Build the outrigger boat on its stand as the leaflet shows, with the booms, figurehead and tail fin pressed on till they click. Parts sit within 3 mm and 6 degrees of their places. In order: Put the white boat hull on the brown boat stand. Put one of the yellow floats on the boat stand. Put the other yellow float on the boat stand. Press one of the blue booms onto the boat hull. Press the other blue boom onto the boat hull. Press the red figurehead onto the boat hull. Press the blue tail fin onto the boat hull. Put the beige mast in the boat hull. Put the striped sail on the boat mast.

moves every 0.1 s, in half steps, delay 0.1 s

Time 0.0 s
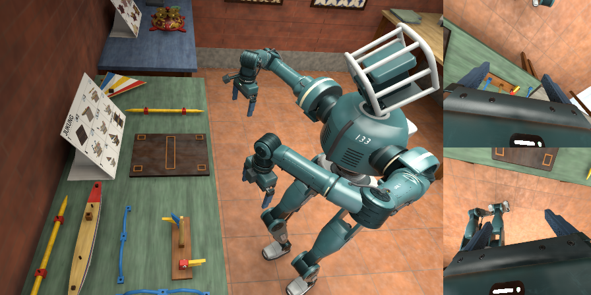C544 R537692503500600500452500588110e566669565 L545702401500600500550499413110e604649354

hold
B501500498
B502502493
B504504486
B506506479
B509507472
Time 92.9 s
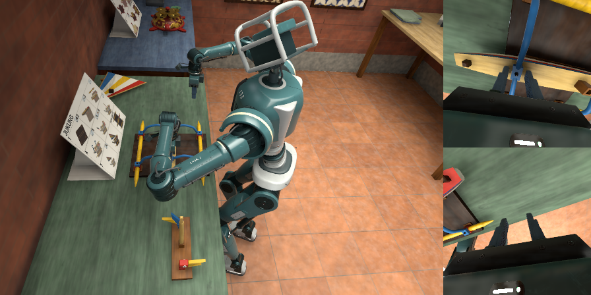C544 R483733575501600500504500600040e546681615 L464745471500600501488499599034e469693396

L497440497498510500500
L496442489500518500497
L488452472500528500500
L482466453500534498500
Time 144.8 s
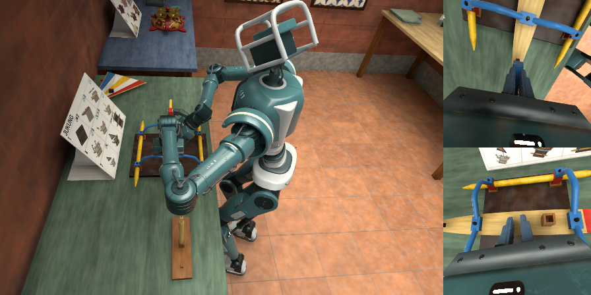C544 R461743494434573481473501596015e510702578 L467731448500600500599500512009e485677374

L500522500
L498520500
L498516500
L498514498
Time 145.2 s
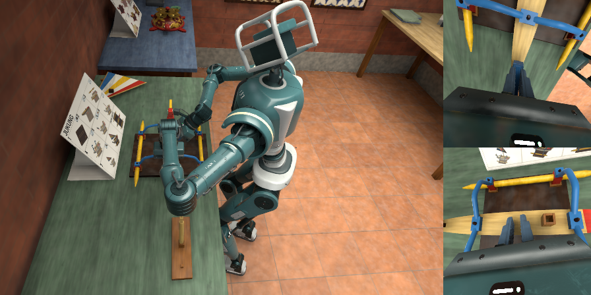C544 R461743494434573481473501596015e510702578 L467734448500600500599500512009e485678374

L500516498
L498516498
L498516500
L498514500
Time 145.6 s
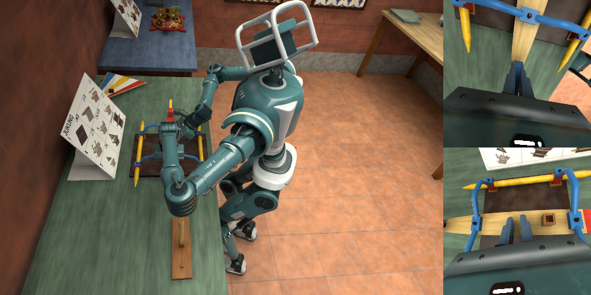C544 R461743494434573481473501596015e510702578 L467737447500600500599500512009e486679374

L498512500
L498512500
L498514500
L498518500
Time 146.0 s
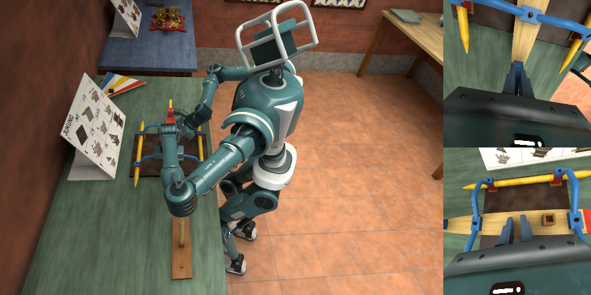C544 R461743494434573481473501596015e510702578 L467739447500600500599500512009e486679374

L498520500
L498522500
hold
R498520500
hold
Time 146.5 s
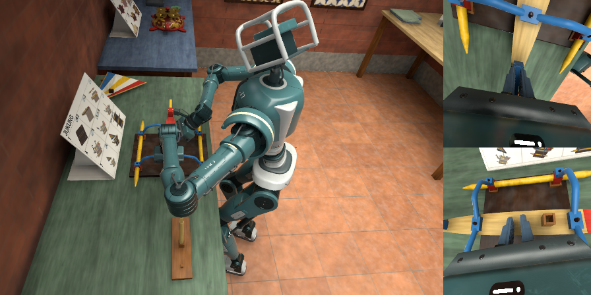C544 R461743494434573481473500596015e510702578 L467739447500600500599500512009e485679374

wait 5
L498512500
L498506500
L498502500
L498498500
L498496500
hold
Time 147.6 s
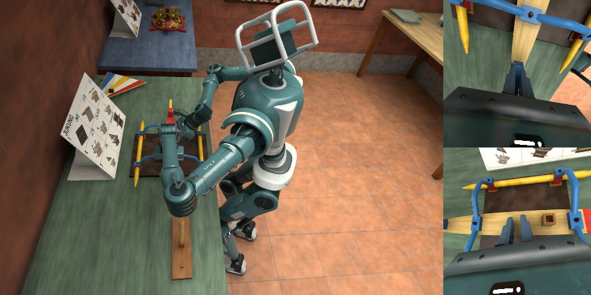C544 R461743494434573481473501596015e510702578 L467739448500600499599500512009e485680374

hold
hold
hold
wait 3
L498500500
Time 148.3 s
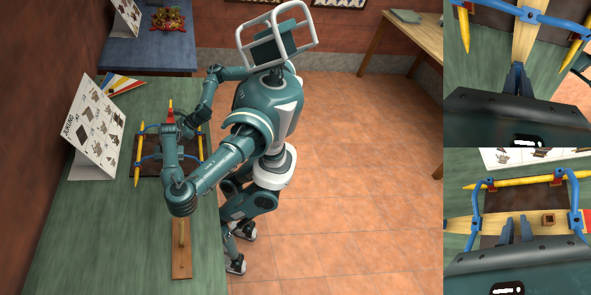C544 R461743494434573481473501596015e510702578 L467738448500600500599500512009e486679374

L500498500
hold
hold
hold
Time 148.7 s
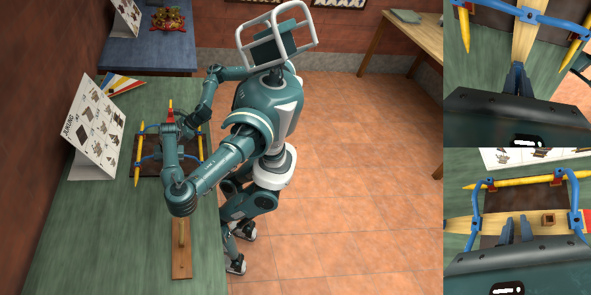C544 R461743494434573481473501596015e510702578 L467738448500600500599500512009e486679374

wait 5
L498494498
L498484498
L498476500
L498476500
L498478500
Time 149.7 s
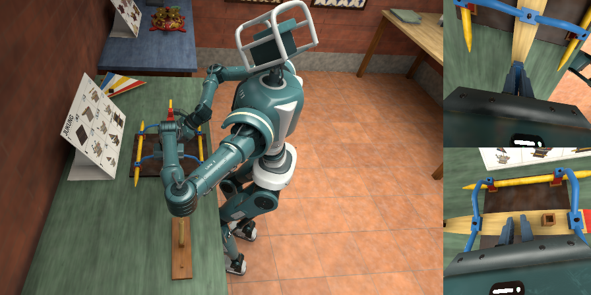C544 R461743494434573481473501596015e510702578 L467734448500600500599500512009e486678374

L498482500
L498490500
hold
L498508498
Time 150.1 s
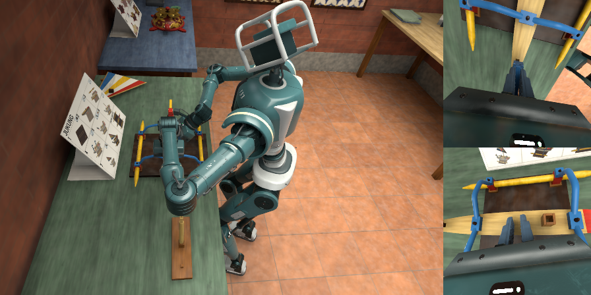C544 R461743494434573481473501596015e510702578 L467731448500600500599500512009e485677374

L498514500
L498518500
L498518500
L500518500
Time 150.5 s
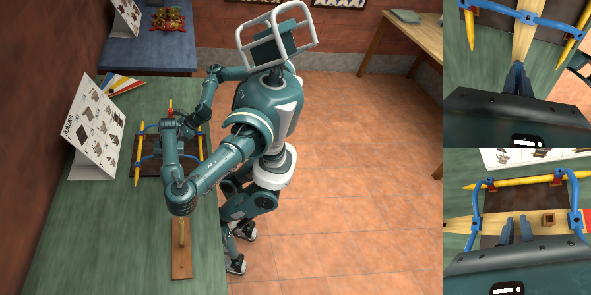C544 R461743494434573481473501596015e510702578 L467733448500600500599500512009e485678374

L498516500
L498516500
L498516498
L498516498
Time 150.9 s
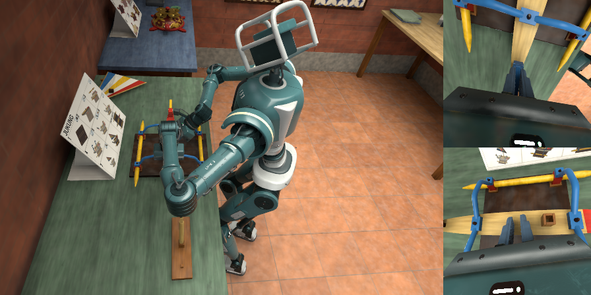C544 R461743494434573481473501596015e510702578 L467736448500600500599500512009e486679374

L498516500
L498512500
L498512500
L498512500
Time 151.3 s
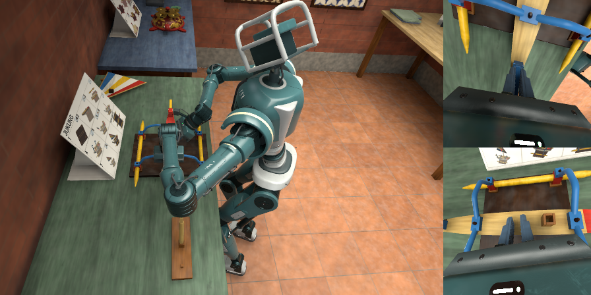C544 R461743494434573481473501596015e510702578 L467739448500600500599500512009e486680374

L498516500
hold
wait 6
R498516500 L500512500
R498514500 L500508500
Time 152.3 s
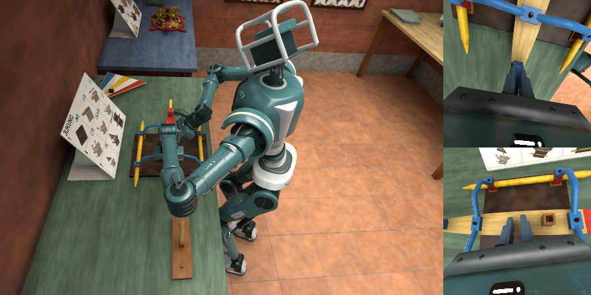C544 R461743494434573481473501596015e510702578 L467739447500600499599500512009e485680374

R498512500 L500504500
R498510500 L500502500
R500508500 L500500500
R500506500 L500498500
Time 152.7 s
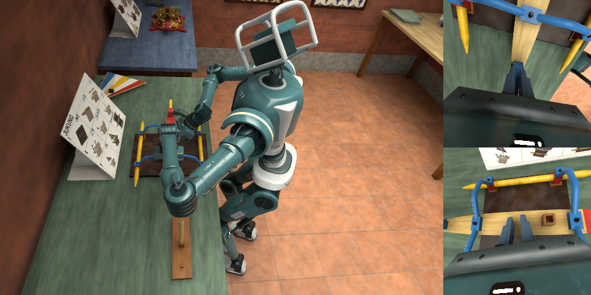C544 R461743494435574481473501596015e509701578 L467739447500600499599500512009e485680374

L500496500
L500494500
hold
hold
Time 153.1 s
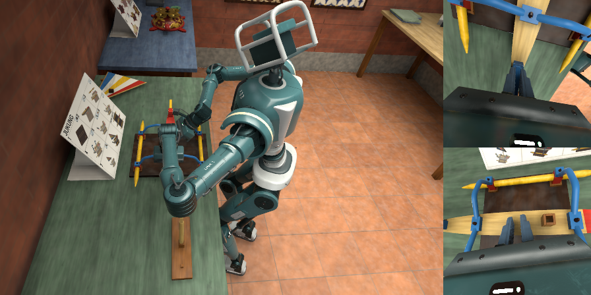C544 R461743494435574481473501596015e509701578 L467739447500600499599500512009e485680374

L498496500
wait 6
L500502500
L500504500502500500525
hold
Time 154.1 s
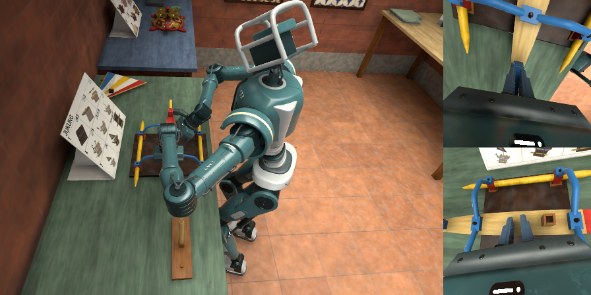C544 R461743494435574481473501596015e509701578 L467739447500600500599500512010e486680374

hold
hold
L500502500
hold
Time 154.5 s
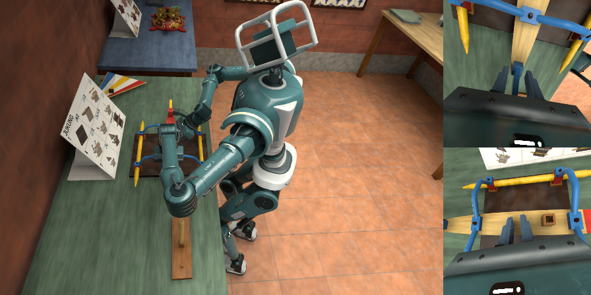C544 R461743494435574481473501596015e509701578 L467739448501600500599499512034e486680374

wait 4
L502500500
hold
hold
hold
R511492506 L500478500
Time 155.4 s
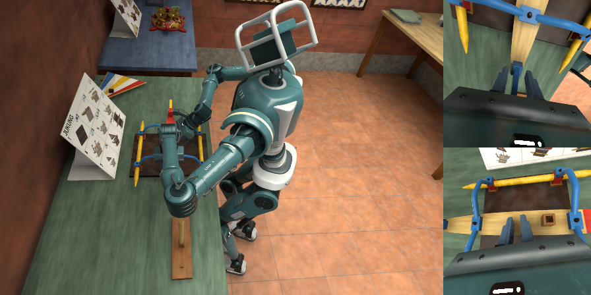C544 R461743494435574481473501596015e509701578 L467739447501600500599499512034e486680374

R523476513502500498500 L500454500
R536458525 L498430498
R547454537 L498418492
R549458549501500496500 L498420472
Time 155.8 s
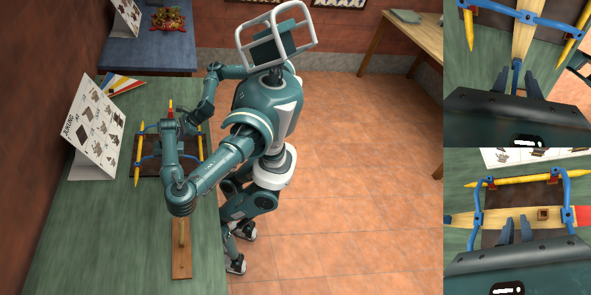C544 R468736499436574482473500596015e511698584 L467726447500600500599500512034e486677374

R548466559503500493500 L501430449
R543472566502500491500e542478563 L505446429500498500500
R539478569502500489500 L510458422500498500503
R534484574504500489500 L517468419
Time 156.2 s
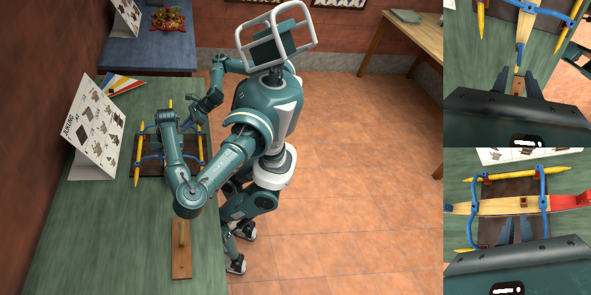C544 R477731510439578482473501596015e519692596 L467714436500600501599500513034e499672365

R529488578504500489500 L523472415498500500496
R524494581505502485500 L526480413
R520500582504504481500 L526484413e603498474
R516504584506504478500 L528490412500498498500
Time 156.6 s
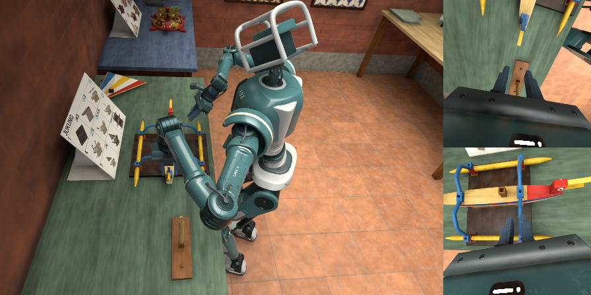C544 R483728526447584485473501596015e533686608 L472709418500600500599500513033e520670358

R512504585506506478500 L528494412
R510502586506506478500 L530500412
R508500586506506478500 L532504411e604486506
R506500585506506480500 L532508413500500500503e601474513
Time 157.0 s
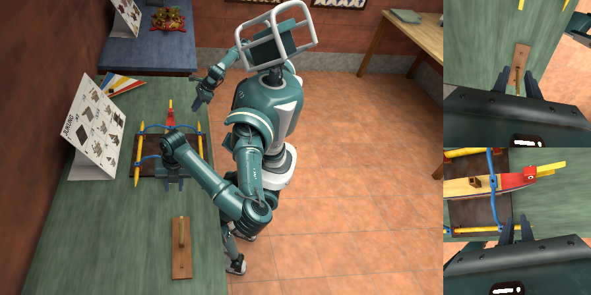C544 R485729547462592490478501597015e546681615 L479708397500600500599499513033e542669358

R504502583506506480500 L533510417e590470519
R500502567505504485500 L526508433
R499502545504502489500 L521508455498500500500
R497500523503502493500 L509504478498500500503
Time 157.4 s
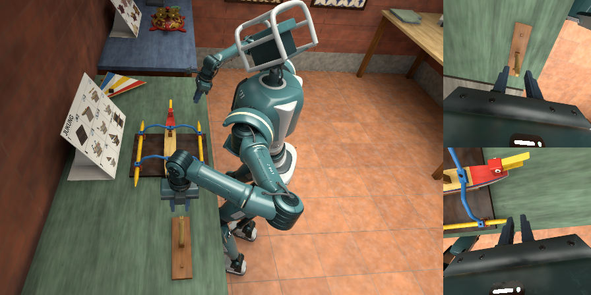C544 R486729560472596494481501598015e553678618 L485710384500600501599500513033e557666361

L502502491498500500495
L500500500
R500500500
hold
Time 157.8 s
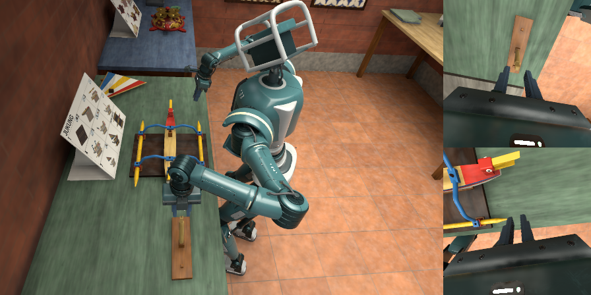C544 R486729562474596495481500598015e553678618 L485710382500600500599500513031e558666361

hold
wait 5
L498512500502500500503
L498524498502500500494
L500536498
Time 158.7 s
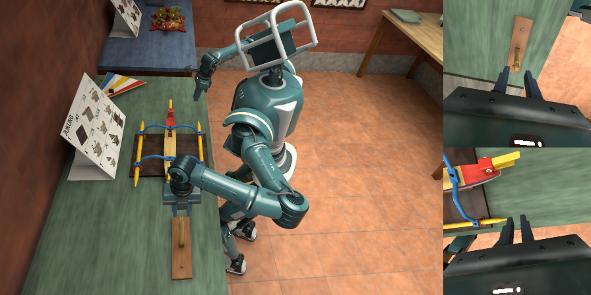C544 R486729562474596495481500598015e553678618 L485712382500600500599500513034e558666361

L500542500500500498490
L500536500
L500526500
L500514500
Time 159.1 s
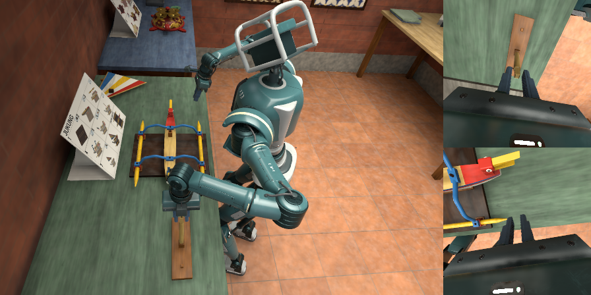C544 R486729562474596495481500598015e553678618 L485719382501600500599499513022e558666361

hold
hold
hold
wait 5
L500500500500500500478
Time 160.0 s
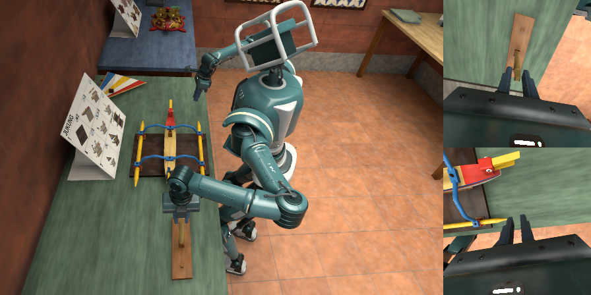C544 R486729562474596495481500598015e553678618 L485721382501600500599499513022e558666361

hold
hold
hold
hold
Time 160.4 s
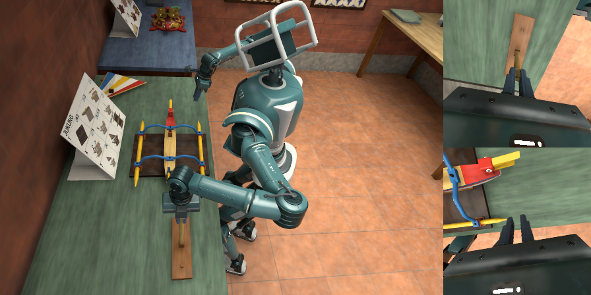C544 R486729562474596495481500598015e553678618 L485721382501600500599499513009e558666361

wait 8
L500492500
L500484500
L500478500
L500476500e500506498
L500472500
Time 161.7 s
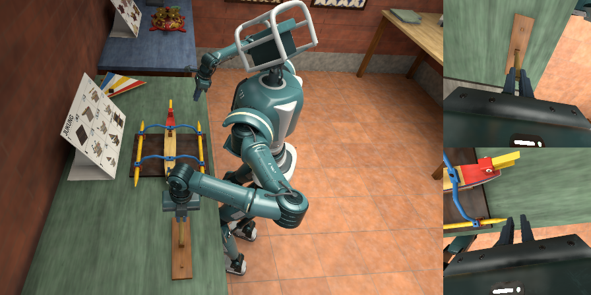C544 R486729562474596495481500598015e553678618 L485716382501600500599499513009e558666361

L498468500
L491462508
L483454518
L472442533e455474491
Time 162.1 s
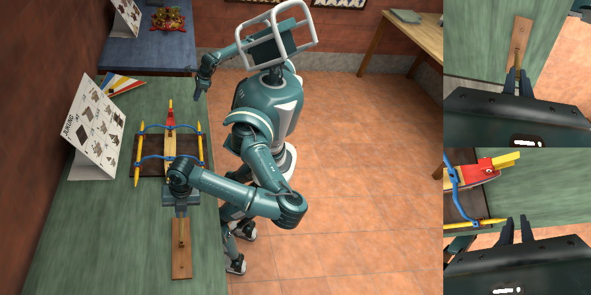C544 R486729562474596495481500598015e553678618 L484710383501600500599499513009e554665360

L461436545
L451444560e407496485
L445458567
L442470574
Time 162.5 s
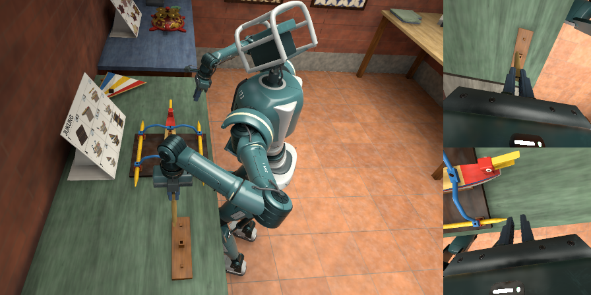C544 R486729562474596495481500598015e553678618 L475698393501600500599499513009e536663358

L441478578
L442484582
L447488579
L466492559
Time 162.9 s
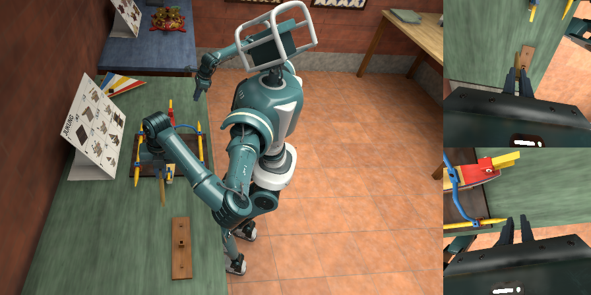C544 R486729562474596495481500598015e553678618 L462693411501600500599499513009e510668361

L482496539
L489496527e468506513
L489496527
L489498527
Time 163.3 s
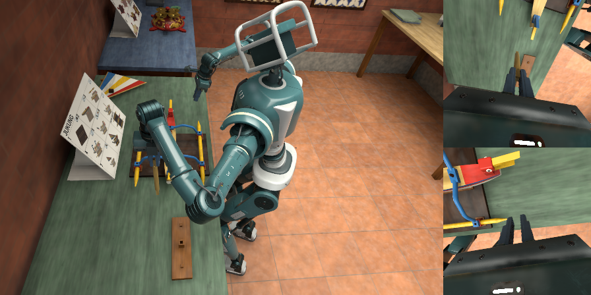C544 R486729561474596495481500598015e553678618 L459692419501600500599499513009e500671365

L489498527
Re498500500 L488496531e474486514
L483494555
L478494580
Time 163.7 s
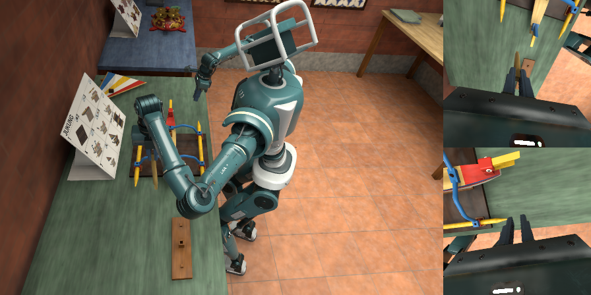C544 R486729561474596495481500598015e553678618 L457691424501600500599499513009e493669369

L477498595e423488560
L478496597e433474557
L484494596e441462560
L487498599502502502500e450456562
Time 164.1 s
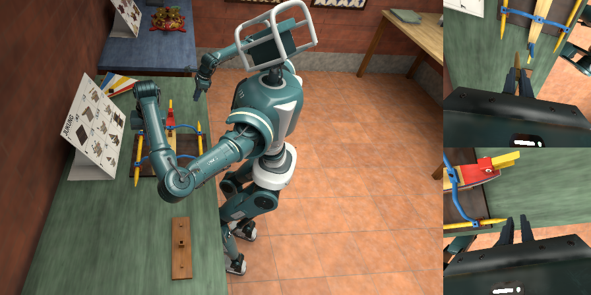C544 R486729562474596495481500598015e553678618 L452690444501600500599499513009e477665382

L492500598
L499500598e457460568
L505500599
L511502598
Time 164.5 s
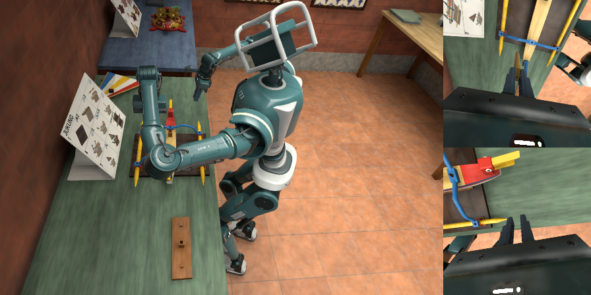C544 R486729562474596495481500598015e553678618 L451690465501600500599499513009e468657396

L515504597500500500500e464480581
L517502597
L519502596
L519504598
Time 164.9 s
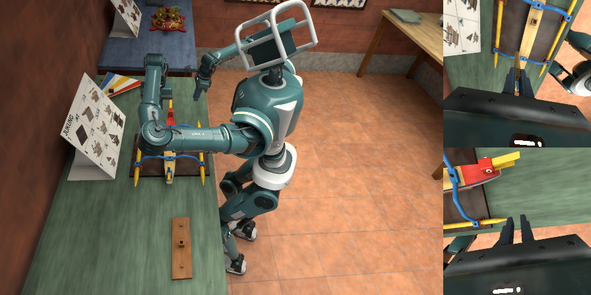C544 R486729562474596495481500598015e553678618 L454691485501600500599499513009e461653414

L521508596
L522512591
L517518570
L510520547
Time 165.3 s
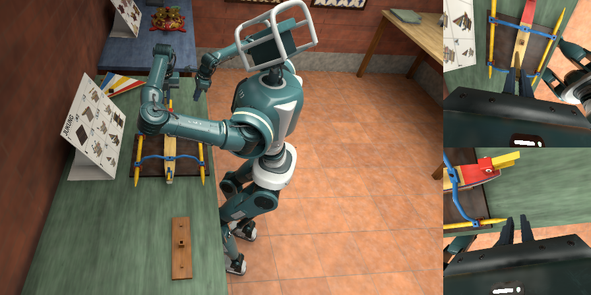C544 R486729562474596495481500598015e553678618 L459693505501600500599499513009e459652432

L505514522
hold
hold
hold
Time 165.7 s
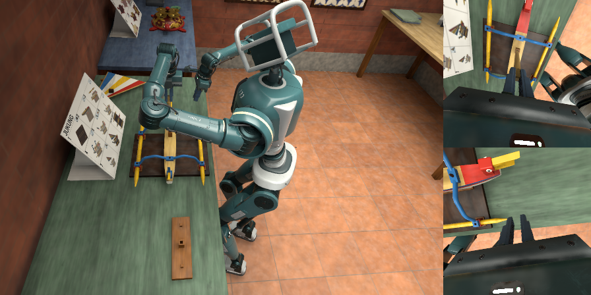C544 R486729561474596495481500598015e553678618 L460695509501600500599499513009e458653434

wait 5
L500502502
L501506504
L503510503e502496502
L500512502
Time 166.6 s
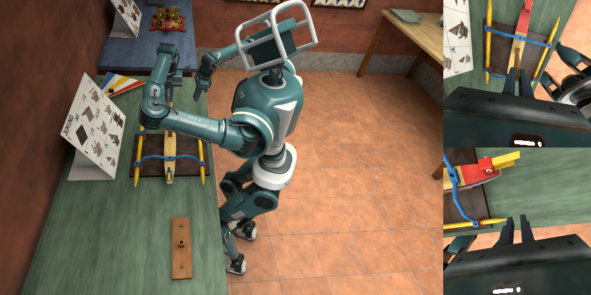C544 R486729562474596495481500598015e553679618 L460696509501600500599499513009e458653434

L500510500
L500510500
R500500500 L500512500
L500510500
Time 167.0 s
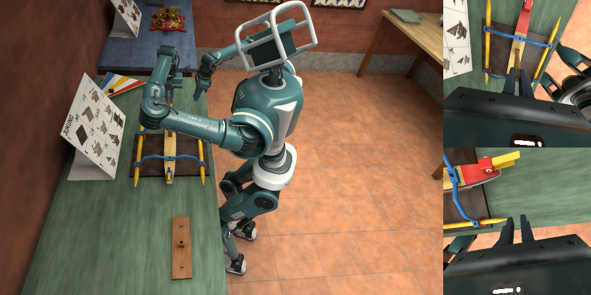C544 R486729562474596495481500598015e553679618 L460698509501600500599499513009e458653434

hold
hold
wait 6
L500506500
L500512500
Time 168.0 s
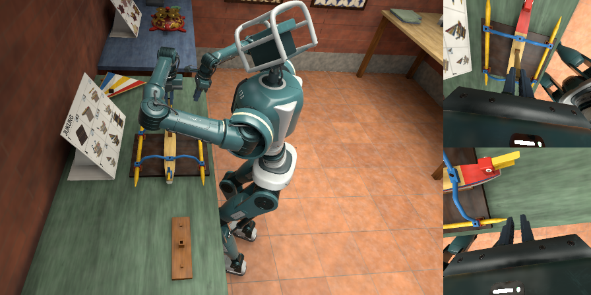C544 R486729562474596495481500598015e553679618 L460699509501600500599499513009e458654434

L500518500
L500518500
L500518500
L500516500
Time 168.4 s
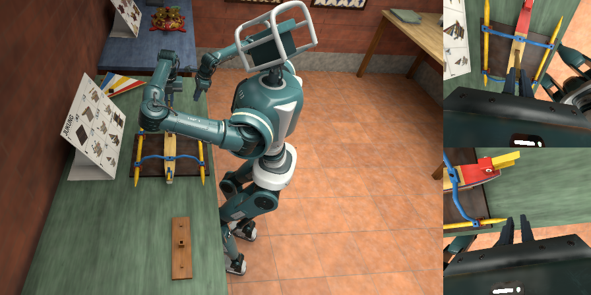C544 R486729562474596495481500598015e553679618 L460703509501600500599499512009e458656434

L500514500
L500512500
hold
hold
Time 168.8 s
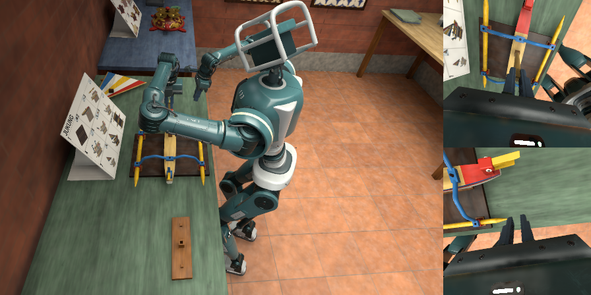C544 R486729562474596495481500598015e553679618 L460705509501600500599499513009e458656434

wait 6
L500504500
L500500500500500500521
hold
hold
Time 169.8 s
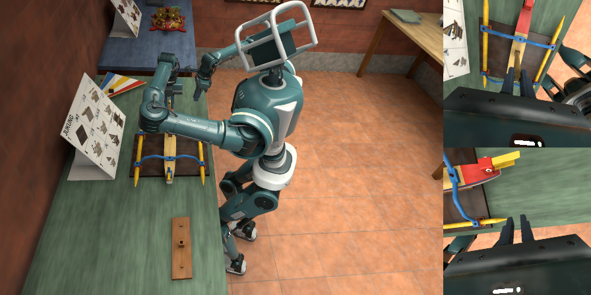C544 R486729562474596495481500598015e553679618 L460705509501600500599499513022e458656434

hold
hold
hold
hold
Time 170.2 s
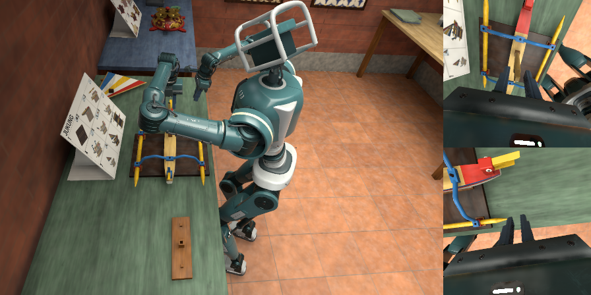C544 R486729562474596495481500598015e553679618 L460705509501600500599499513030e458656434

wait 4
R497498505494508501500 L500490500
R494496510490516500500 L500480500
R489492515486524501500 L500470500
R487492517482530502504 L500466498
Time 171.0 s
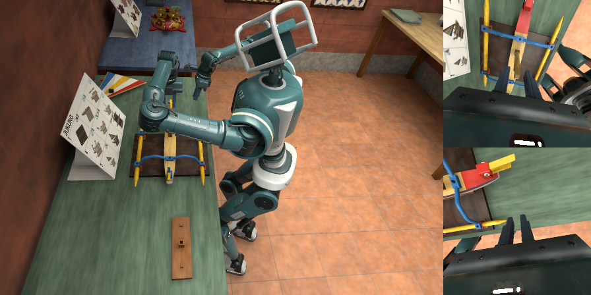C544 R484728563473596492491506599015e555679618 L460701509501600500599499513030e458655434

R486492519478532501500 L499462496
R484490520478532501500 L498462492
R484490522480532500500 L496470482
R484490520480532502500 L494480471
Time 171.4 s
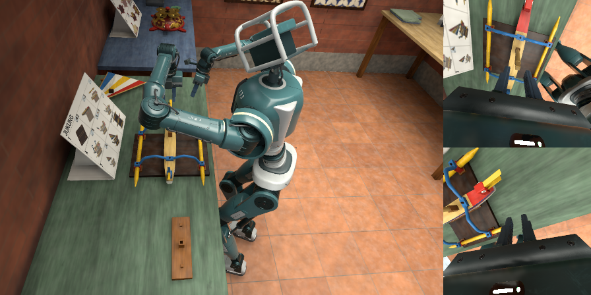C544 R481726568469594484514522597019e560679619 L460694507500600500599500513030e459652432

R484492520480534502500 L492488465
R484492520480534500500 L490490463
R484492520478532501500 L490494461
R484492520478532503500e519494502 L492496461
